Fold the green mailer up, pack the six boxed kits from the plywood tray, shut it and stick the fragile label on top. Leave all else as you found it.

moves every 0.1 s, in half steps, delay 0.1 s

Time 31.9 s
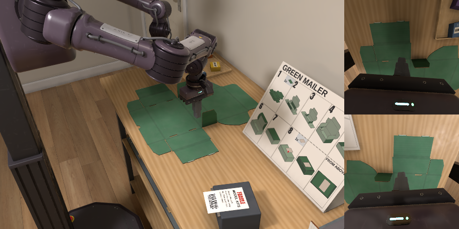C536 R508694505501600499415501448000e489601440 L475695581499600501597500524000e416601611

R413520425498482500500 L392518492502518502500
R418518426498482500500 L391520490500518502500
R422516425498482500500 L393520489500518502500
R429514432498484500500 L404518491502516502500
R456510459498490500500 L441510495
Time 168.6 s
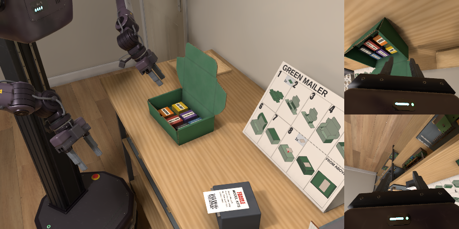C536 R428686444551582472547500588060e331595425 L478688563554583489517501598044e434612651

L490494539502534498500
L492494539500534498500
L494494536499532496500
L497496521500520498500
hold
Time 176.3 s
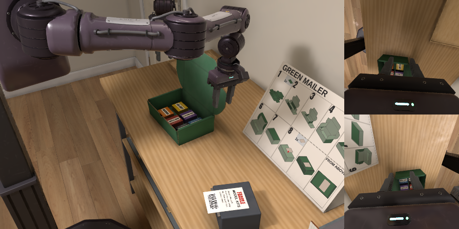C536 R531673494489599500413490451044e500583433 L481673581494599491587510548044e413587585

hold
hold
hold
R523498519e494492557 L525504511e542488468
R546498539e488484603 L553506519e578480435
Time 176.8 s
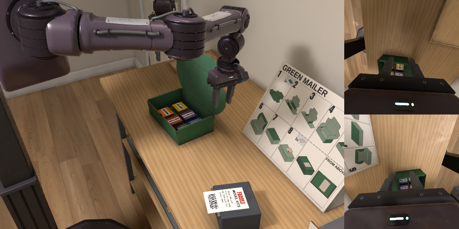C536 R531673494489599500413490451044e500583433 L481673581494599491587510549044e413587585

R534498550e480486603 L558500501e580484427
R505498550e479494581 L546496477e561492433
R482496545e481496560 L532496460e545496445
R470494538e485496544 L519498457e536500451
R476496520 L506498472e525500466
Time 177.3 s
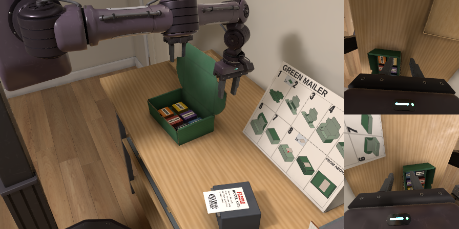C536 R535672509489599500413490451044e496579454 L496674577494599491587510548044e430582569

R488498503 Le514504478
hold
R496500499500500500460 L493502497500500500460
R496500499500500500460 L493498497500500500460
R493498497500500500460 L493498497500500500460
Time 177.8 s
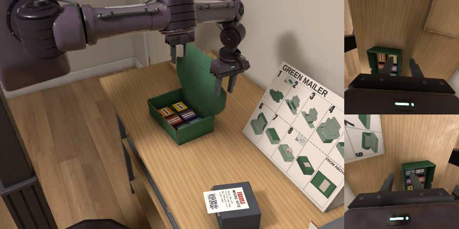C536 R534673510489599500413490451043e495578455 L497674576494599491587510549044e430582568

hold
R495496495500500498472 L491498496
L491498496500500500468
R495498497500500500500
hold
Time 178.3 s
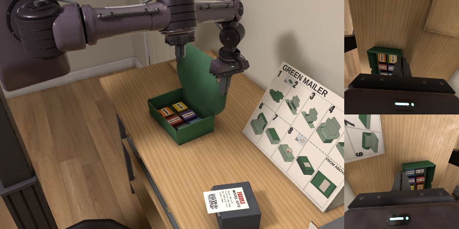C536 R534672510489599500413491451002e496578455 L497674576494599491587510548002e430582568

hold
hold
R495498497e493516514
Re492522512
R488500494502512498500 L487498495502488498500
R481500490503526493500e514498460 L479496488503474495500e470492542
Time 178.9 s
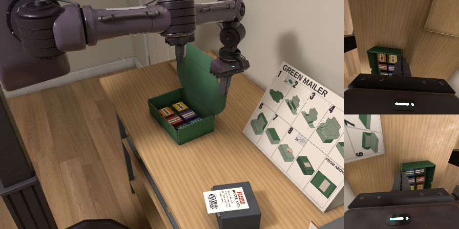C536 R534672510489599500413491451002e495580455 L497674576494599491587510548002e430582568

R475500489504534491500e515502449 L474496485505466493500e464484547
R473500488505536493500e509514449 L476494483505464493500e467488536
R475502489505536493500e507514459 L478494483503464493500e471498527
R479502490505538493500 L482494484502464491500
R478504493505538493500 L484496483502464491500
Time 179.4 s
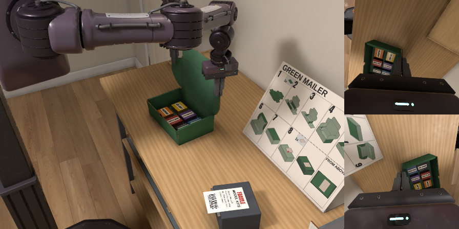C536 R528672508499600505402500482002e500582438 L491673572503600497566500575002e418580582

R476506495506536492500 L485498481500464490500
R476506495506536492500 L485500479500464490500
R477506497507538494500 L487500478500464490500
R475506499505536495500 L489500480498464490500
R475506499507536494500 L489502480497464488500
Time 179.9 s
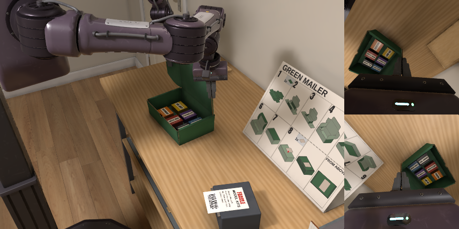C536 R523673506508599510402506518002e500585429 L487673568511599503536493593002e411583587

R475508499507536494500 L489502478497464488500
R478506501507536496500 L491502477498466490500
R478506501508536498500 L493502479496466491500
R478506503507534496500 L493502479496466491500e496508501
R478506503509534496500 L493502479497466488500
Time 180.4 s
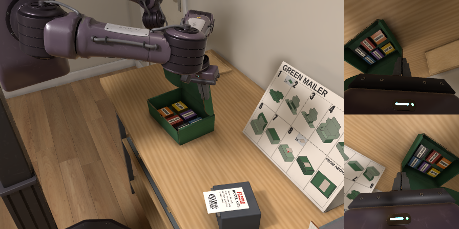C536 R518674506516598513413508548002e499589426 L485675564518598508505491600002e408586588

R476506503509536496500 L493500479497466488500
R477508505511534495500e498510500 L493502479495466489500
R479510505511534495500 L498504480495466487500
R479510505511534495500 L498506480495468487500
R479510505513532495500 L497504478495468487500
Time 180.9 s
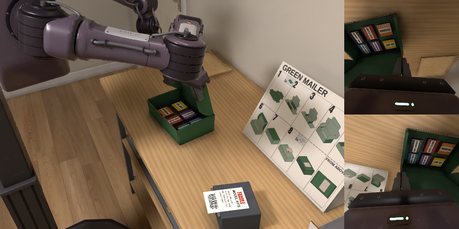C536 R513676507526595515437504578002e498593424 L484676558527595514467495594002e406591589

R476514501516530490500 L493508477498470482500
R471518500519528485500 L488514476501474477500
R470524496520518479500 L483520477504484472500
R472530492519508473500e490520476 L481524478509494469500
R475532491518502471500e492510475 L479526480514498470500
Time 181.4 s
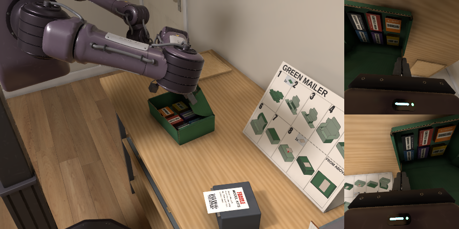C536 R508679507541589522457497590002e496598420 L482680554540588524445503584002e402596589

R477534491516500472500e499498486 L479528480514502472500
R480534492514498472500e507482515 L481528482514504472500
R480536494514498472500e517470556 L486530483515504474500
R485534495515500474500e515472593 L488530484515504474500
R487532497511498475500e505482603 L489528486513504477500
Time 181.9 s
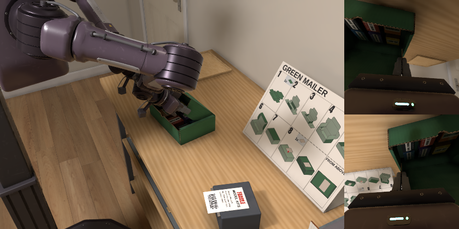C536 R502687505564568535457493590002e498594422 L476688551563568537444506583002e403595589

R488528503508496480500e492510584 L493522487510506481500e565496452
R486524509506496488500e483550524 L496516484506506488500e521526475
R489514507503498493500e477580472 L495508487505506493500e484550493
R493512497500498492500e476576466 L495506487503506495500e471558498
R495512497500498492500e478554486 L495506489503506495500e472556494
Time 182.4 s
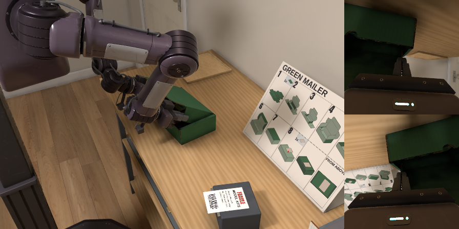C536 R501693504575552541457491590002e494602437 L475694550574552544445508583002e414601579

R494512501502498491500e480540502 L496508493505506495500e475552491
R495514503502498491500e476548501 L497510495505506493500e477552487
R494516501504500489500e471554498 L495508495506504490500e480550482
Re478538495 L492504494e483532489
R496504499497500497500 L494500493
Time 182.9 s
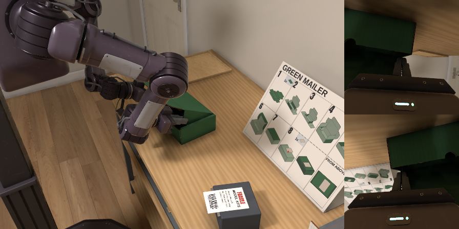C536 R500696504579543544455491589002e489613438 L474696550578543546446508584002e411613574

hold
hold
R498498498500500500500 L498498498500500500500
hold
hold
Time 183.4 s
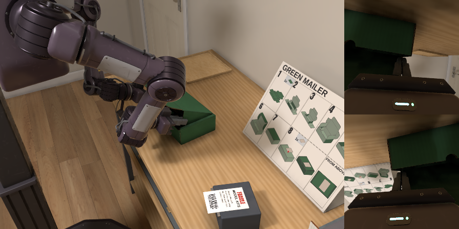C536 R500696504578543544454492589002e489613438 L474696550577543546446508584002e410614574

hold
R498498498500500500500 L498498498500500500500
hold
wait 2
R498498498500500500520 L498498498500500500520
hold
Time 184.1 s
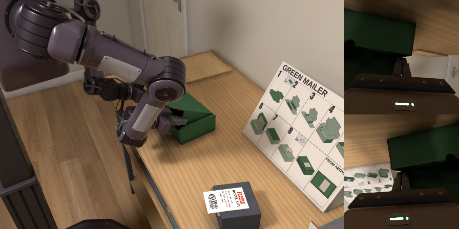C536 R500696504578543545454492588002e489613438 L474696550577544546446507584002e410613574

hold
hold
hold
hold
hold
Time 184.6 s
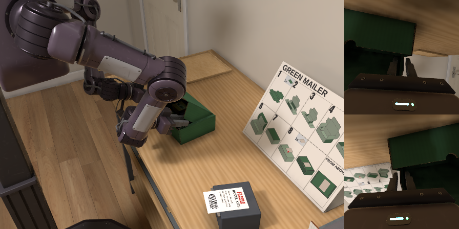C536 R500696504578544545454492588022e489613438 L474696550577544546446507584022e410613574

R488496494500502498500 L488494494500504500500
R477492487498502498500e490516500 L474486485e496504501
R469492491498500500500e484530475 L472486484500502500500e491512496
R474492494500500502500e478540448 L479490488e491512498
R486490491e473540434 L485492489e491512498
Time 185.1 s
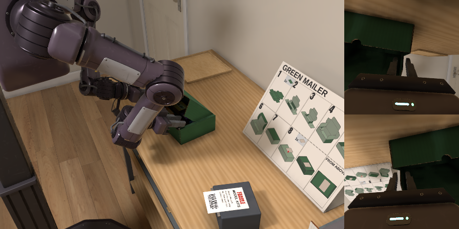C536 R495695502578544544455492589022e485619433 L470694548578544544448507585022e409615574

R493490489502500498500e472534439 L487500468496502501500e449540503
R492490492e472530449 L488500464494502501500e389568509
R490490492500500498538e473524455 L487488507503500497522e357566512
R498492482498500502500e489504449 L483480543512510491500e381524525
R510494473500498508500e503484440 L480482548513524487500e417484539
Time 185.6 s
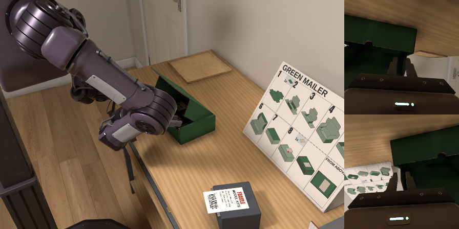C536 R494692499578544543455493589022e479625418 L467692545579544543449507586022e383627576

R520496471500498510500e506474435 L480484537513530485500e438468543
R520498471498498511500e504472436 L480484531513532485500e445466537
R518498469498496511500 L479484527513532485500e448466532
R516496470498496511500 L481484527511530485500e455466527
R516494472498496511500 L485482524511530485500e466466524
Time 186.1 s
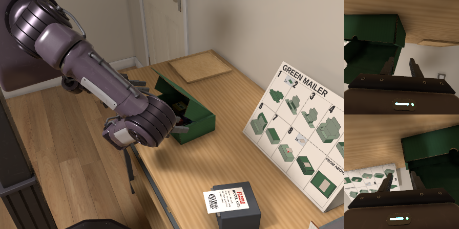C536 R498692492573552544454490588057e480619404 L462689555592529525473502596044e370620585

R518494471499496513540 L489478517513530485500e481468523
R521496475499496513540 L494478510513530487500e492472518
R522498479499496513536 L499480506513530487500
R521500485499496513500 L505482505511532485500
R519502492497498513500 L505480503511532485500
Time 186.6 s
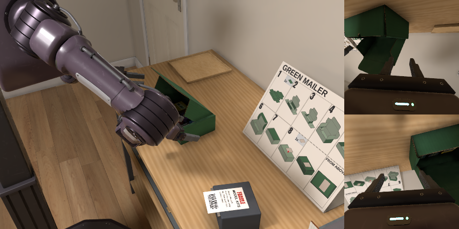C536 R504691485565560546452486587100e482607392 L460683559599515500501492600044e365612590

R518502500497498515500 L506478499513530487500
R519502502497496515500 L505480497513530487500
R519502504497496513500 L507478496511530485500
R518504506499496513500 L509478494511530485500e509496502
R518504508499496515500 L508480492513530487500e509496502
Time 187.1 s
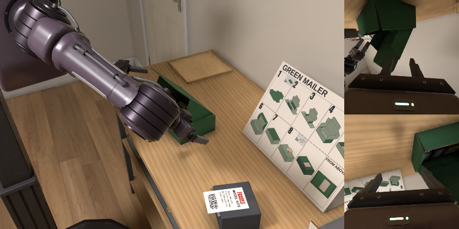C536 R510692485556569546452482586110e483601388 L462678559596503472528478593044e367608592

R518504508497496515500 L508480492513530487500
R519502510497496513500 L511476493513530485500
R521504510497496513500 L511478493511530487500
R521504510497496515500 L510478492511530487500
R518504508497496515500 L508480490513530485500
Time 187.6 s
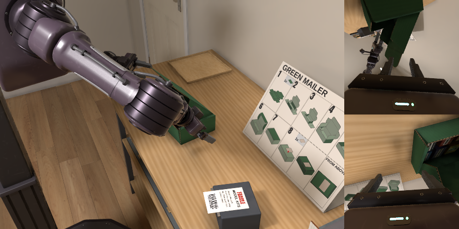C536 R517694488543577546452477584110e485599390 L466672558582496443552461576044e372607593

R516504509499496513500 L506480492513530485500
R518504508499498513500 L505480495511530487500
R518504508497498515500 L505478495511530487500
R520504508497496515500 L507480494513532485500
R521502510499496513500 L507480494513532485500
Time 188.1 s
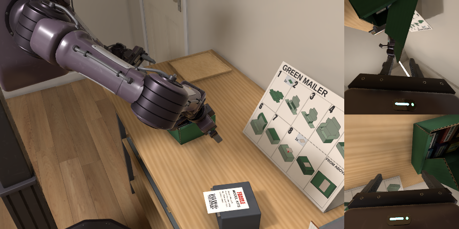C536 R522695491531584546453472584110e488599395 L468667556561494421565445553044e381608591

R514504509499496513500 L506480492511528487500
R510502506498498509500 L503486493508518492500
hold
hold
hold
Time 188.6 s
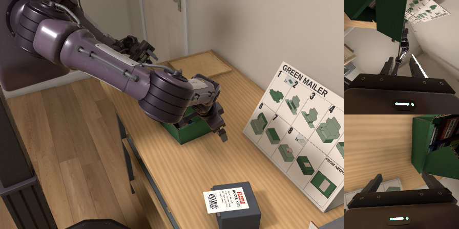C536 R526696493523586545453469583110e489599398 L470664555545497411568437537044e385609590

hold
hold
R500498498
L498498498
hold
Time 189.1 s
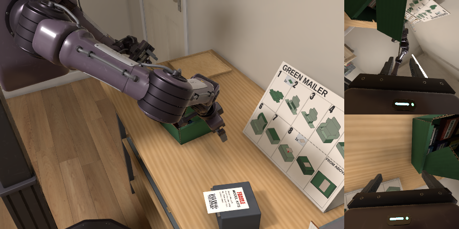C536 R526696493523586545453469583110e489599398 L469664555546496411568437537044e385609590

hold
hold
hold
R502510508500498500500 L502506473503496493480
R502520516500496500500 L507512451507492486500
R502522520500496500500 L513506448e532490497
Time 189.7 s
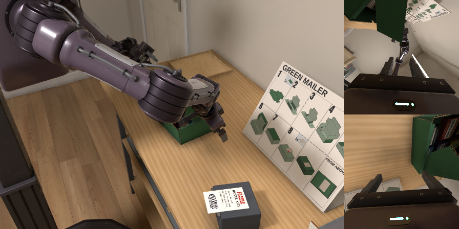C536 R526698495522586545452469582110e490600400 L470665550548496412563432538038e387608590

R504518518500496500500e509510531 L515498458
R502516510e508504525 L509496475
R500512502e501506514 L500496492
R498512498
R496512499 L495498497
